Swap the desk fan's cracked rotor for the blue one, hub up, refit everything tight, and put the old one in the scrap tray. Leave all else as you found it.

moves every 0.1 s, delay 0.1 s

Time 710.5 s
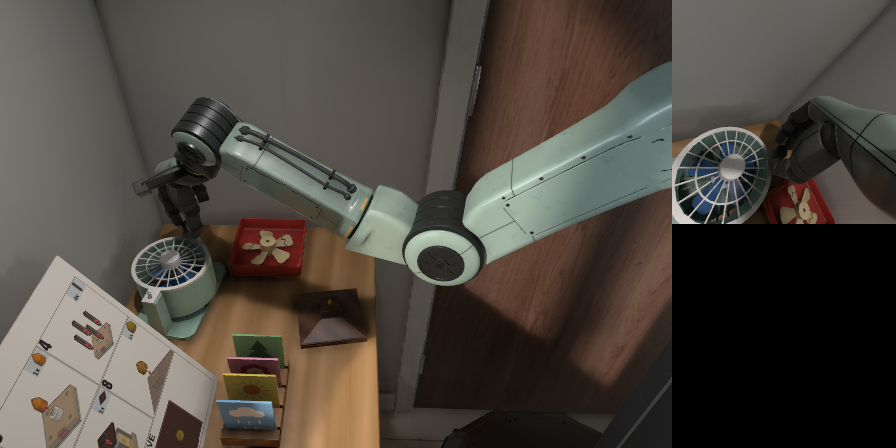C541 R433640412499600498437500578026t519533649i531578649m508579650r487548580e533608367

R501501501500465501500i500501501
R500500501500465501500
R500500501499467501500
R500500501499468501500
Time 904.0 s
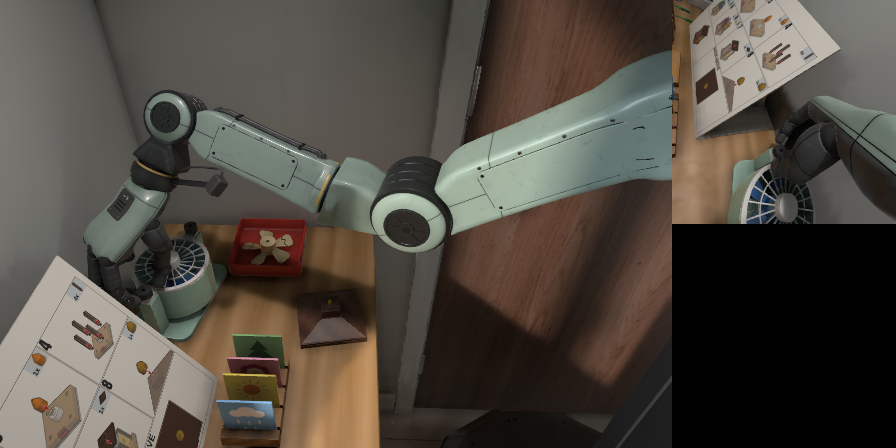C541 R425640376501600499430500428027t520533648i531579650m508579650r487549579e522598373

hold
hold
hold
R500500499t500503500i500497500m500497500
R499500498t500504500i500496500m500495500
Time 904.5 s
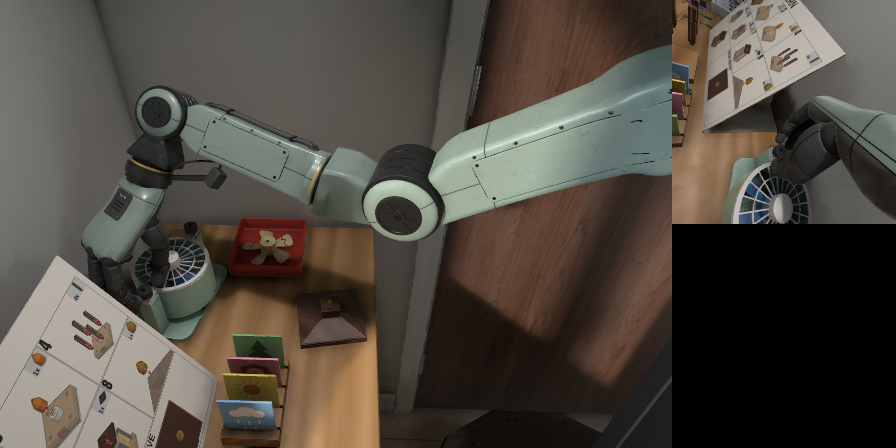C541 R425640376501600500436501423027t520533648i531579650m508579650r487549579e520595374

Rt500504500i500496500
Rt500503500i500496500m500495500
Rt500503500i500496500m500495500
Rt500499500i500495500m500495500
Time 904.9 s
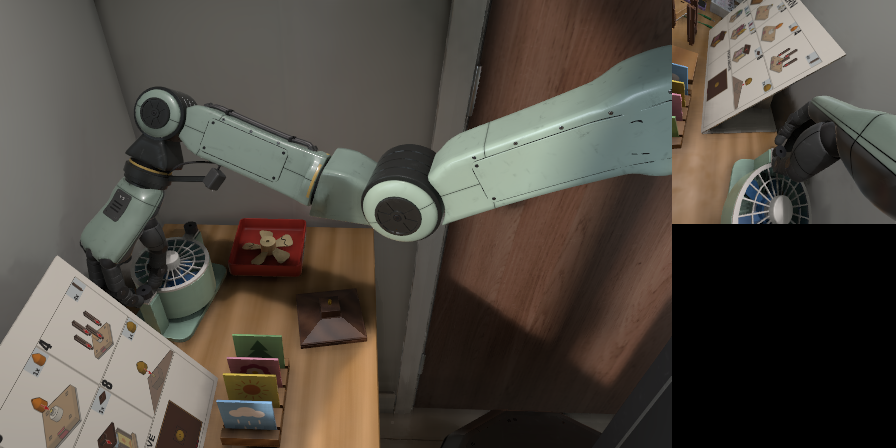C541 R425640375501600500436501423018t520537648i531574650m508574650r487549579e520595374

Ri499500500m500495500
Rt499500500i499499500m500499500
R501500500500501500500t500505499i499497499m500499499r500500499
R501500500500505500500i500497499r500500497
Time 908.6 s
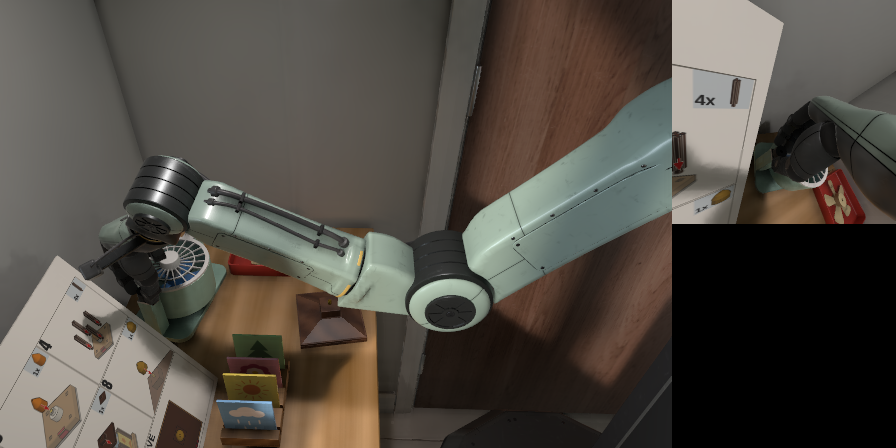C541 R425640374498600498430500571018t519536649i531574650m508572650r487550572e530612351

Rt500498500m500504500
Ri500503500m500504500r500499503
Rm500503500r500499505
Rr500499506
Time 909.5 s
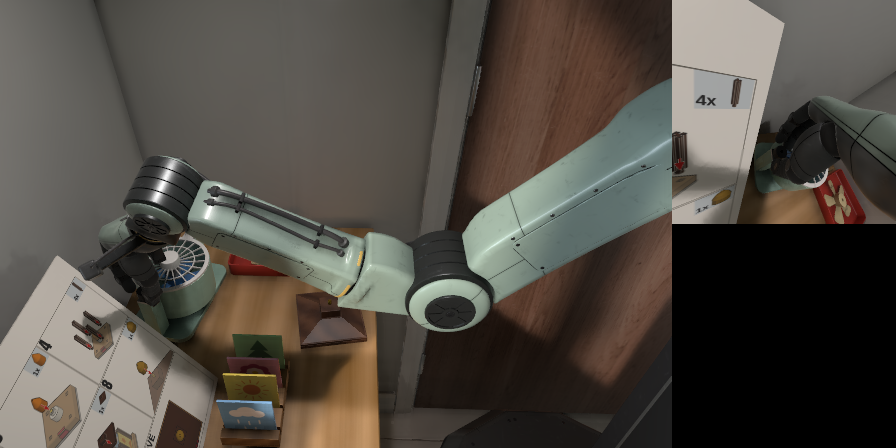C541 R425640374498600498430500571027t519533648i531579650m508579650r487548579e530612351

R500499500501486500500
R501500500501480500500
R501500500500476500500
R500500501500472500500
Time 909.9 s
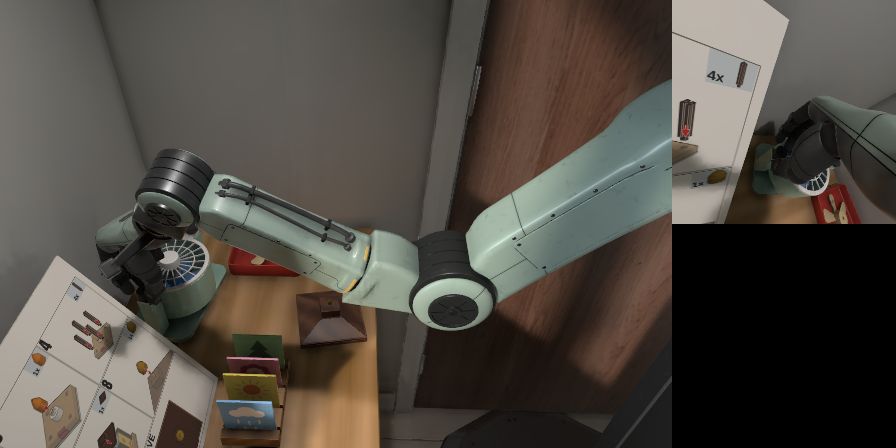C541 R425640374499600499417500556027t519533648i531579650m508579650r487548579e533613353

R500500501500469501500
R501500500499468501500
R501500500499466500500
R500500501500465500500
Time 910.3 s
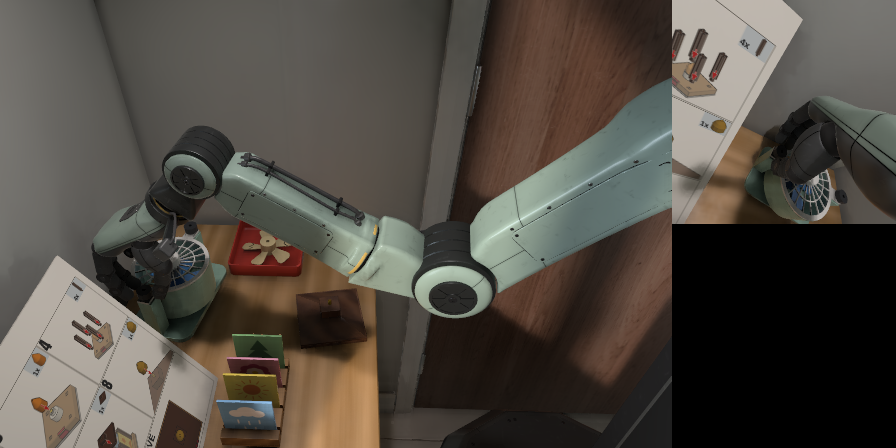C541 R425640374499600499401499514027t519533648i531579650m508579650r487548579e534614360

R500500501500465501500
R500500501499467501500
R501500501499469500500
R500500501500471500500
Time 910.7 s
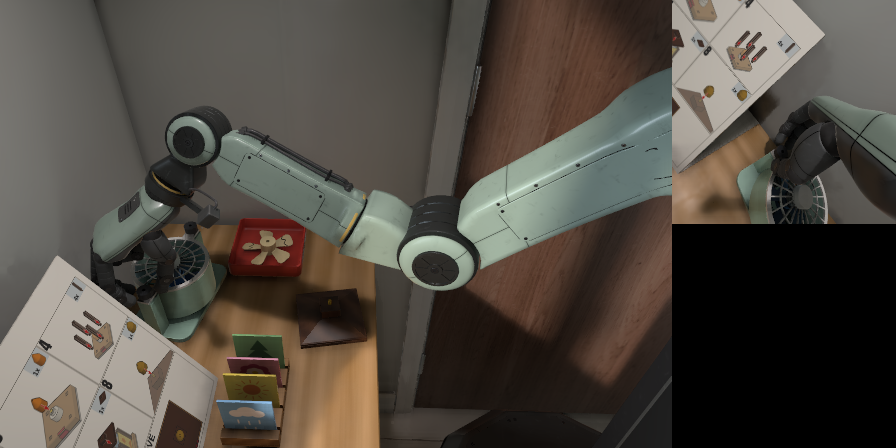C541 R425640375499600499408499462027t519533648i531579650m508579650r487548579e530609367

R500500500500474500500
R500499500500478499500
R500499501500483498500
R500499501500491499500
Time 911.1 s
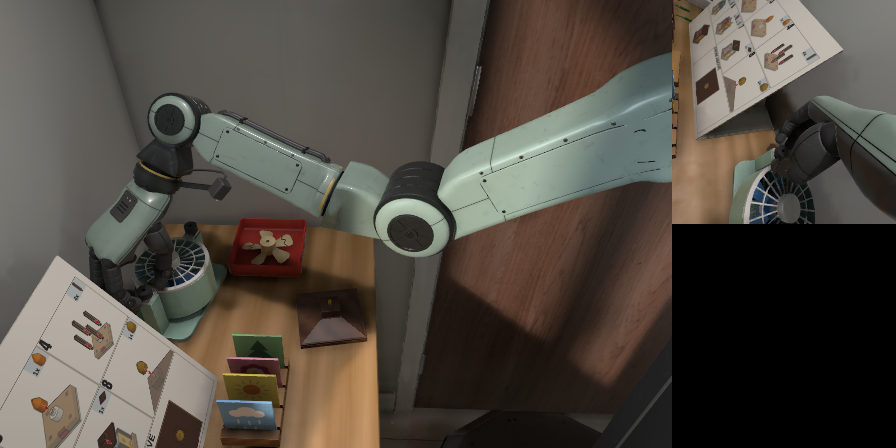C541 R425640375500600499430499429027t519533648i531579650m508579650r487548579e523599373

hold
R501499500500500500500
hold
R500500500t500501500i500499500m500499500
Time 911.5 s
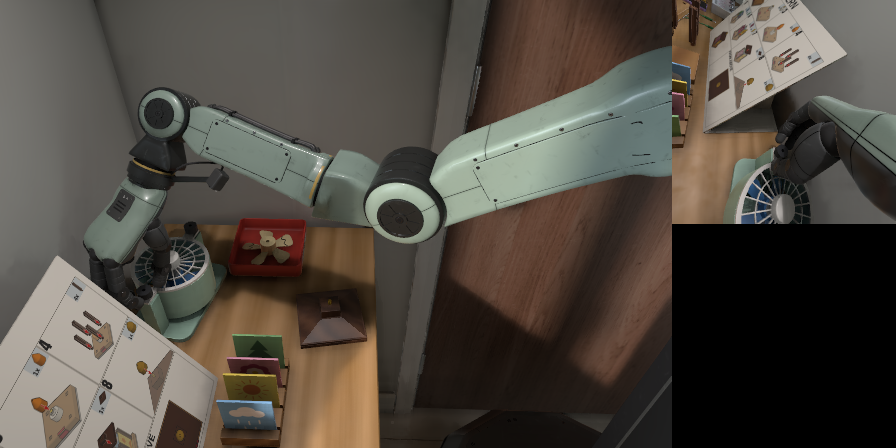C541 R426640376501600500436500423027t519533648i531579650m508579650r487548579e521596374

R498500500t500505500i500496500m500495500
R497499500
Rt500504500i500496500m500495500
Rt500504500i500496500m500495500
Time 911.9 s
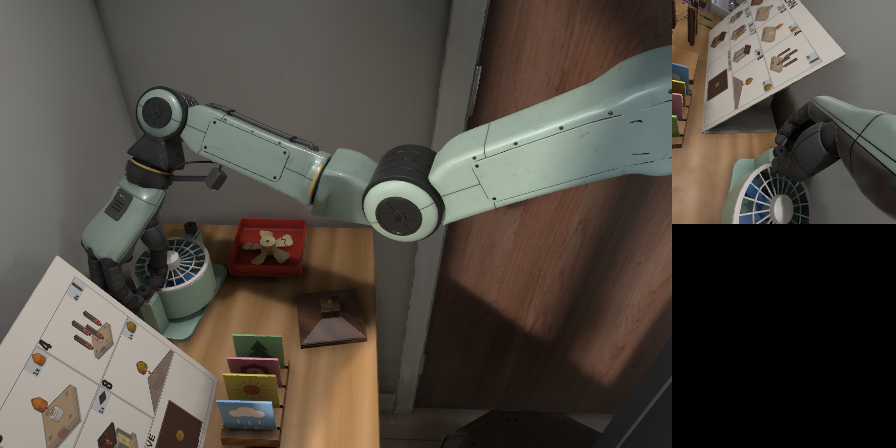C541 R425640376501600500436500423018t519537648i531575650m508575650r487548579e520595374

Ri500496500m500495500
Rt500499500i499500500m500495500
Rt501503499i499499500m500499499
R500501500t501505498i499498499r500500497
Rt501504499i500499500r500500496
R500500500500505500500
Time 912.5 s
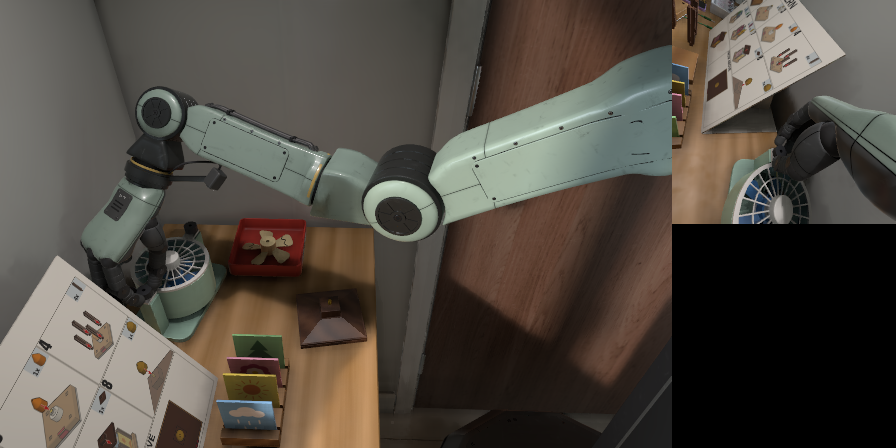C541 R425640376501600500436500423015t519539648i531573650m508572650r487548579e520595374

R500500500500510500500r500501497
R500500499500513500500
R500501499500515500500t500504499i500498499m500498499r500501498
R500500500500517500500
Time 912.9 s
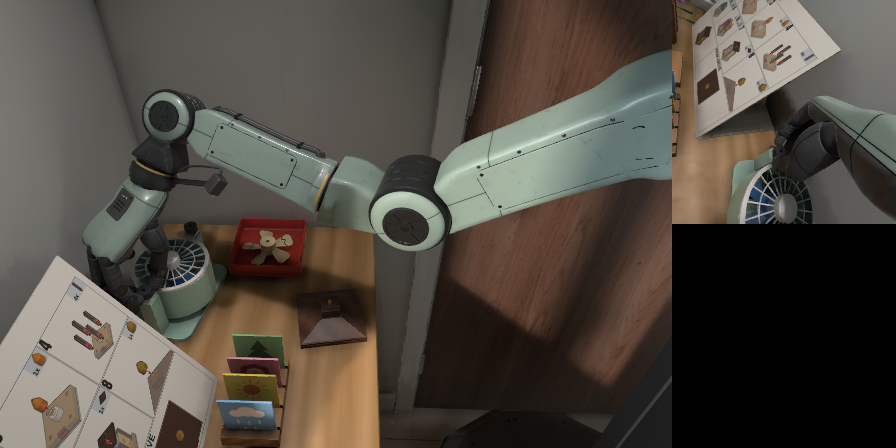C541 R425640375501600499427500432015t519539648i531574650m508572650r487549574e523599373

R500500500501519500500
R500500499501522500500r500500499
R500500499500523500500t501505499
R500500500500523500500r500500498
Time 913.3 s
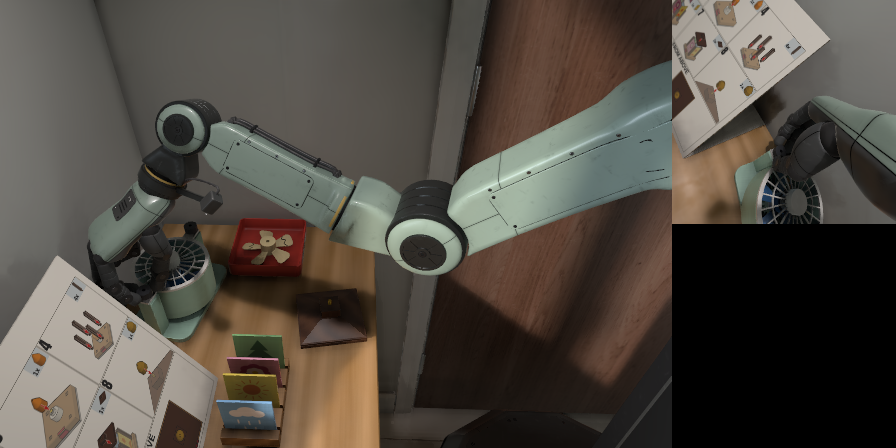C541 R425640375501600499410501457014t519539648i531573650m509572649r487550573e528607368

R500500500500524500500
R500500499500525500500
R500500499500525500500
R500500500500525500500
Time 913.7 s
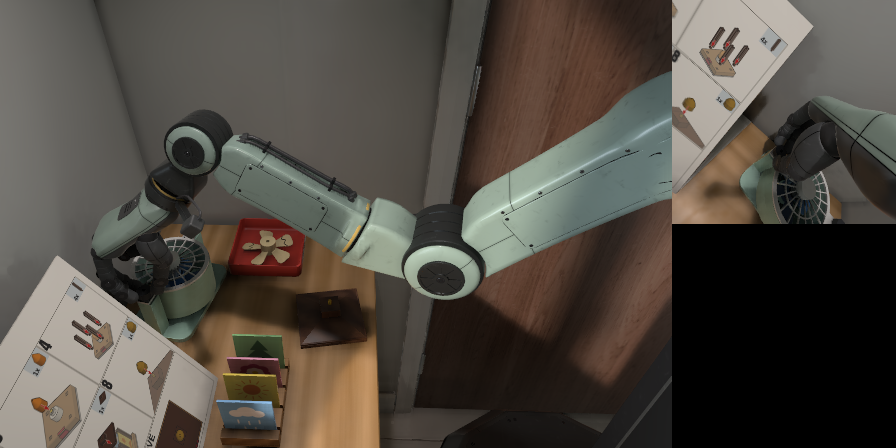C541 R425640375501600498400501493014t519539648i531573650m509572649r487550571e532612363

R500500499500525500500
R499500499501524499500
R499500499501523499500
R500500499500522500500
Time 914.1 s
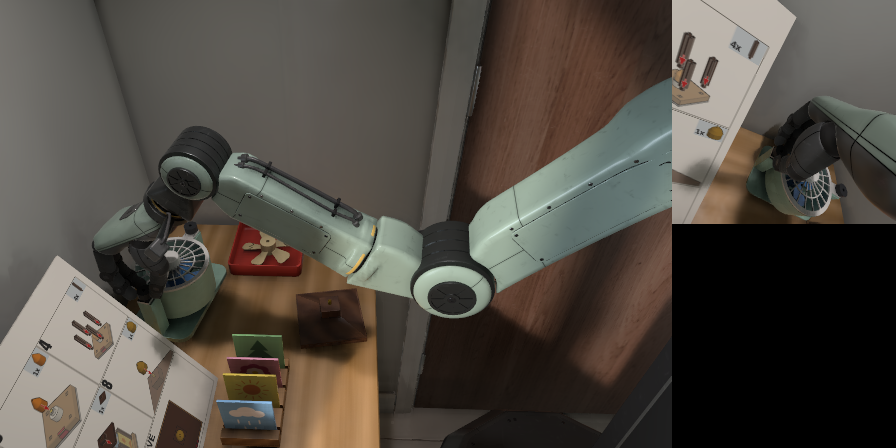C541 R425640374500600498406501535014t518539648i531573650m509572649r487550571e533614356

R500500500500520500500
R499500500500518500500
R499500500500516500500
R500500499500514499500
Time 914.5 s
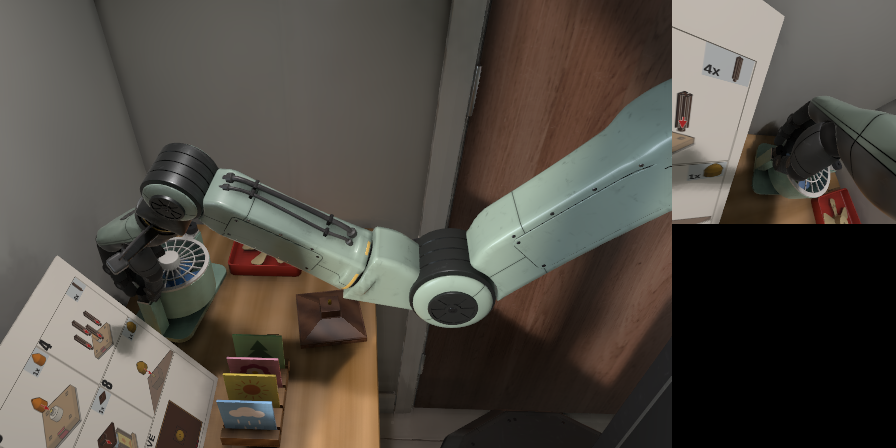C541 R425640374499600497419501559014t518539648i531573650m509571649r487550571e532613354

R500500500500511499500
R500500500501506499500
Rt503505499i499498500
R500500500500500500500
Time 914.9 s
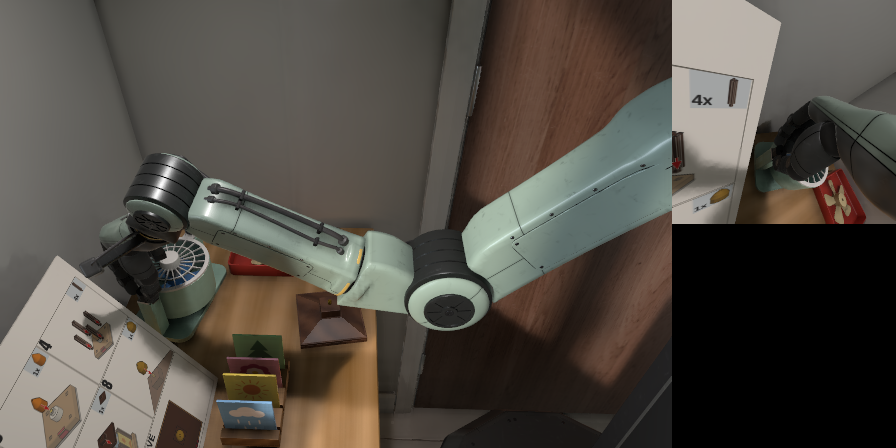C541 R425640374499600497430501571014t518539648i531573650m509572649r487550571e530612352

hold
Rt501503499
Rt500501500i500499500m500499500
Rt499500500i500501500m500501500
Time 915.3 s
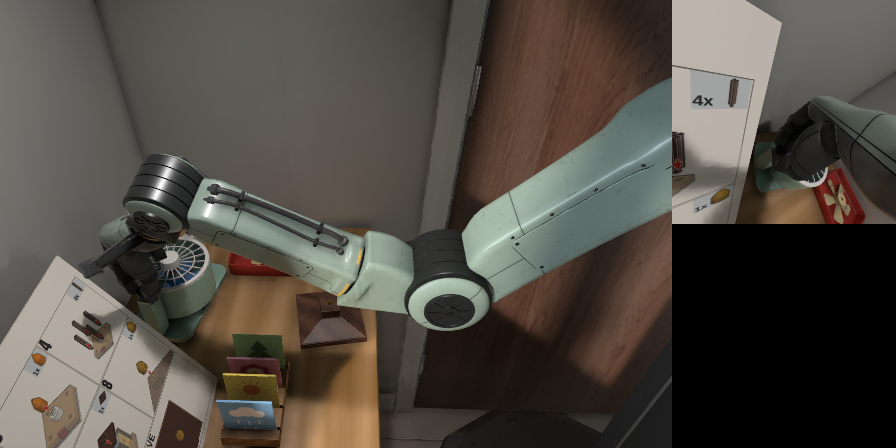C541 R425640374499600497430501571015t519539648i531573650m509572649r487550571e530612352

Rt500499500
Ri500502500m500502500
Rt500499500
Rt500497500i500503500m500504500
Rt500496500i500504500m500504500
Rm500504500r500499502
Rm500503500r500499505
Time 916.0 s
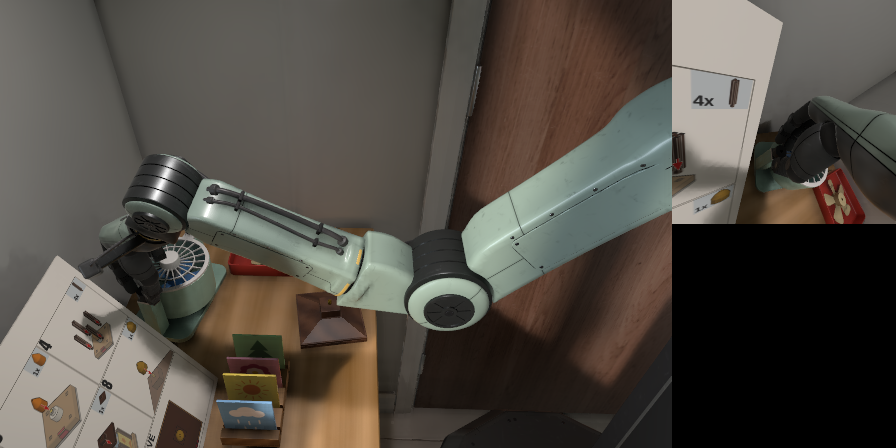C541 R425640374499600497430501571024t519534649i531578650m509577649r487550571e530612352

Rr500499506
Rr500500505
Rr500500504
hold
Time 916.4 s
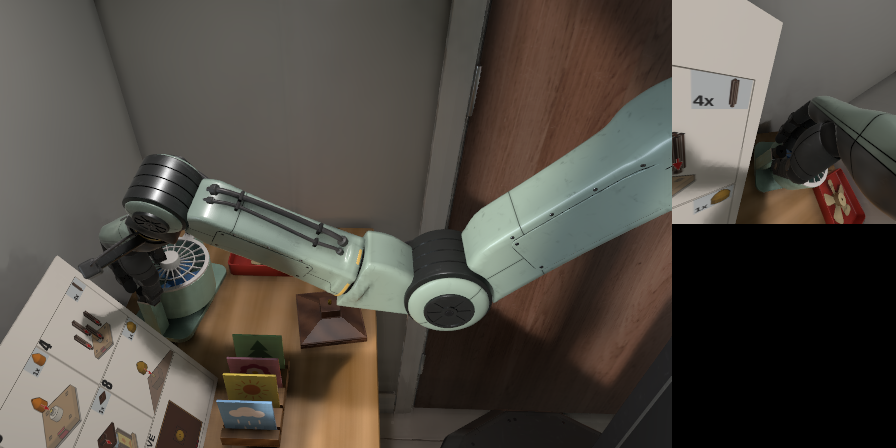C541 R425640374499600497430501571026t519534649i531579650m509579649r487549578e530612352

hold
R500500500500493500500
R500500500500485500500
R500499500500480501500
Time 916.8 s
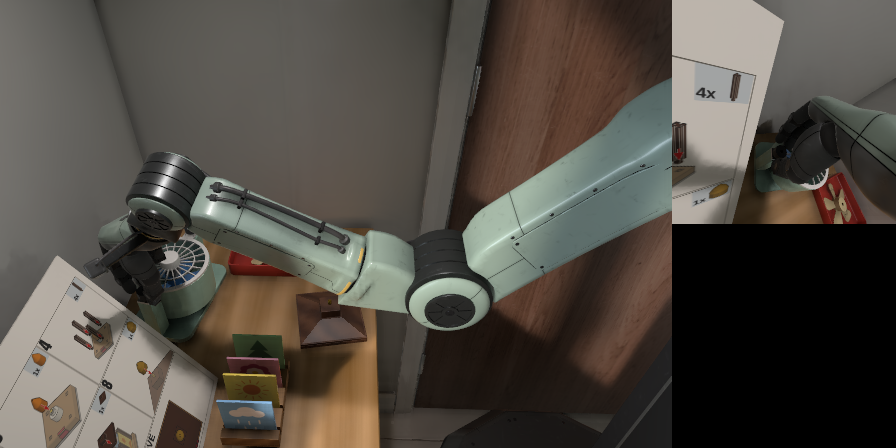C541 R425640374499600497425501566026t519533649i531579650m509579649r487548580e531612352

R500499501500476501500
R500500501500472500500
R500500500500469501500
R501500500499468501500
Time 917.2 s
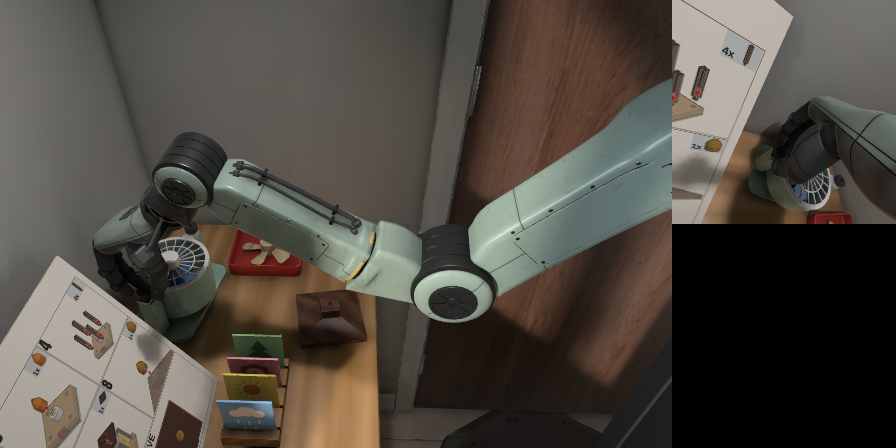C541 R425640374500600498405500532026t519533649i531579650m509579649r487548580e533614357

R501500500499466501500
R500500501500465501500
R500500501500466500500
R500500501499467500500
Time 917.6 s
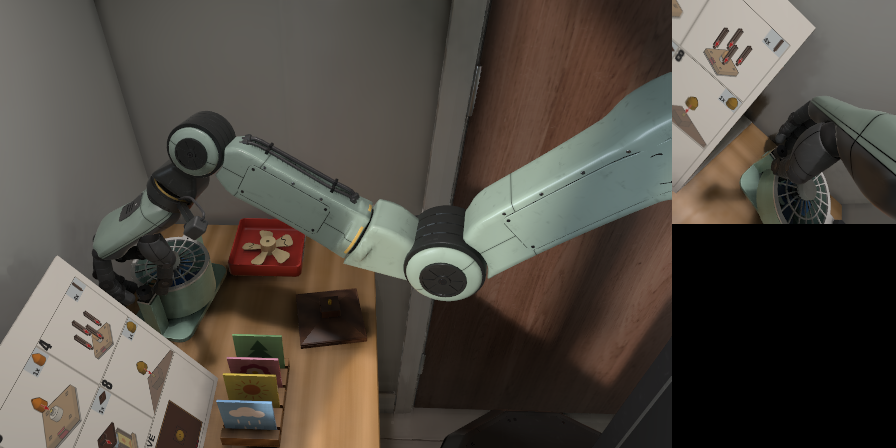C541 R425640375500600499402500480026t519533649i531579650m509579649r487548580e533612364

R500500501499468500500
R500500501499471501500
R499499501499474501500
R500500500500478499500
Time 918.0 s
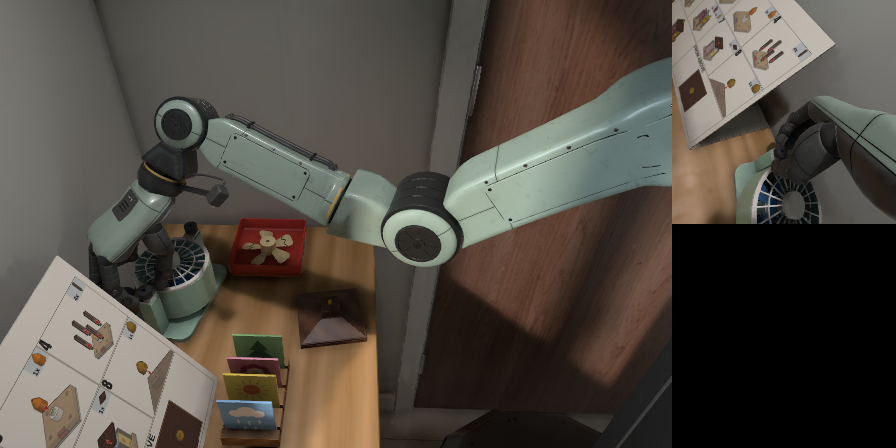C541 R425640375500600498422499438026t519533649i531579650m509579649r487548580e526604371

R500499499501483499500
R500499500501491500500
hold
R500500500
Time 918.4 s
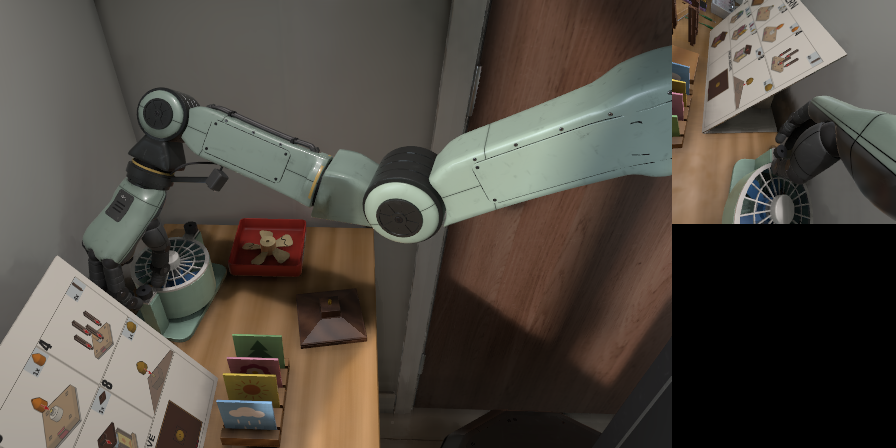C541 R425640375501600500436500423026t519533649i531579650m509579649r487548580e520596374

hold
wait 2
Rt501503500i500495499m500497500
Rt501505500i500494499m500496500
Ri500495500m500496500
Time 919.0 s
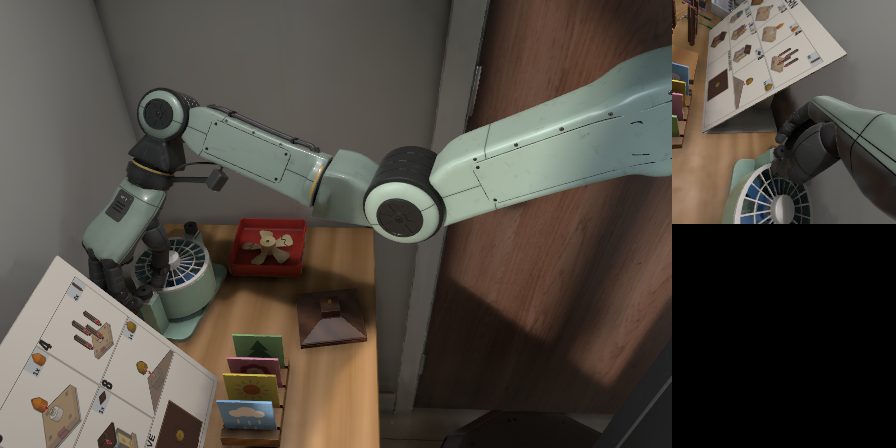C541 R425640375501600499436500423025t519534649i531578650m509578649r487548580e520596374

Rt500504500i500496500m500496500
Rt500504500i500496500m500496500
Rt500499500i500498500m500499500
Rt500503499r500500499
Rt500505498i499499499m499499499r500500496
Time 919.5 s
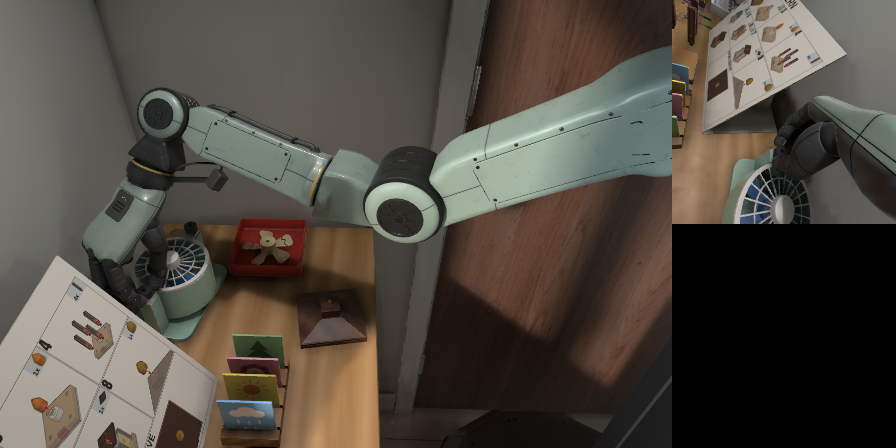C541 R425640375501600499436500423016t520538649i531572650m509574650r487548579e520596374

Rt500506499i499497499m499497499
Rr500500496
Rt500503500i500498500m500498500r500500497
Rr500501498
hold
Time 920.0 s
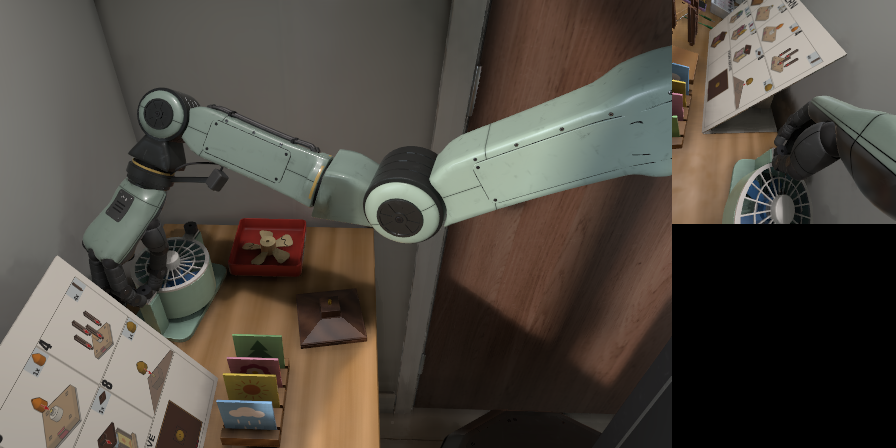C541 R425640375501600499436500423014t519539649i531572650m508573650r487549574e520596374

R500500500500502499500
R500500500500507499500
R500500500500511500500
R501500500500514500500
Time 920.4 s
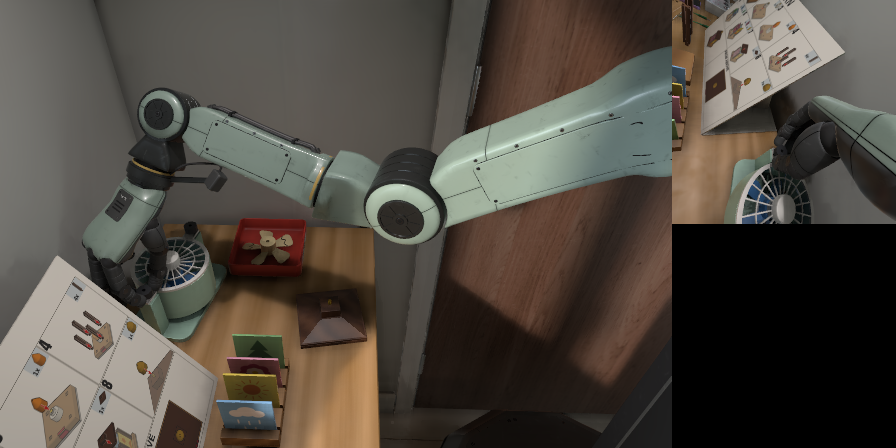C541 R425640375502600499432500426014t519539649i531573650m508573650r487549573e521597374

R501500500500517500500
R500500500500519500500
R500500500500520500500t501503499i499497499r500500499
R500500500500522500500t501504499m500498499
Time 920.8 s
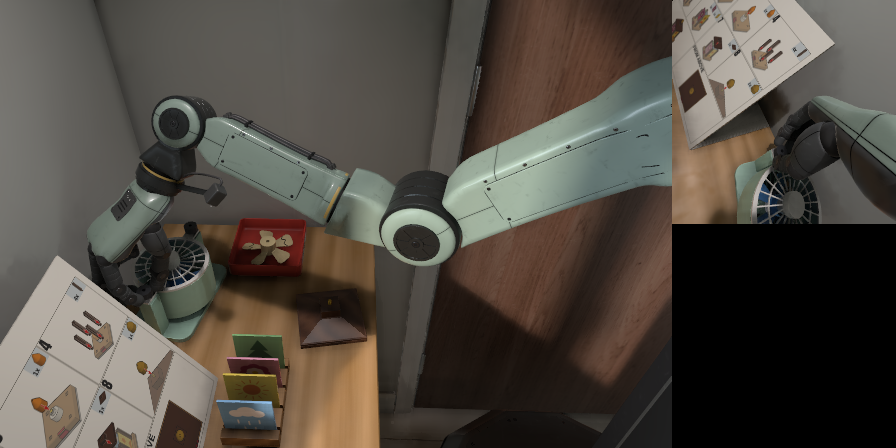C541 R425640375501600499416500446014t519540649i531573650m508573650r487549573e526604370

R500500500501523500500
R500500500501524500500r500501499
R500500500500524500500t501504499
R501500500500525500500
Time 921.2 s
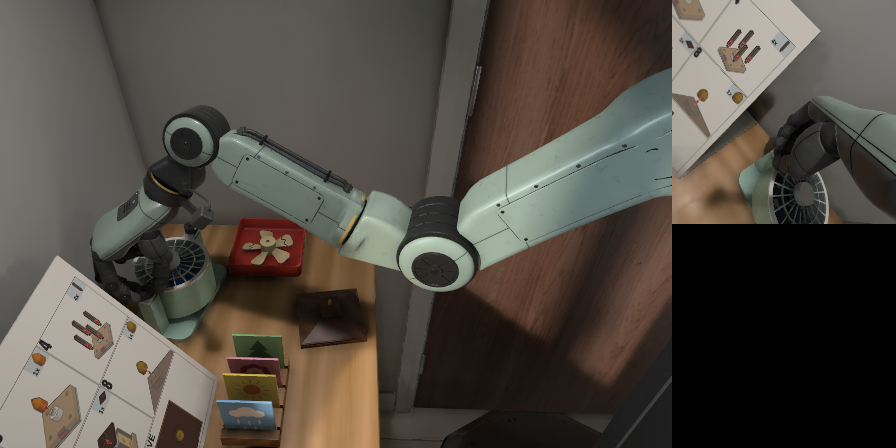C541 R425640375501600498402501479014t519539649i531572650m508573650r487550572e531610365

R501500500500525500500
R500500500500525500500
R500500500500524500500
R500500500500523500500
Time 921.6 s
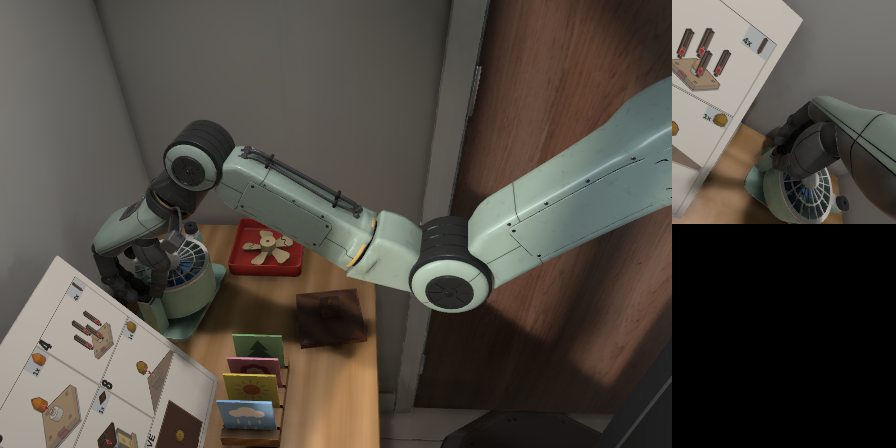C541 R425640374500600497401501517014t519540649i531573650m508573650r487550572e534614360

R500500500500522500500
R500500500500521500500
R500500500500520500500
R500500500500518499500
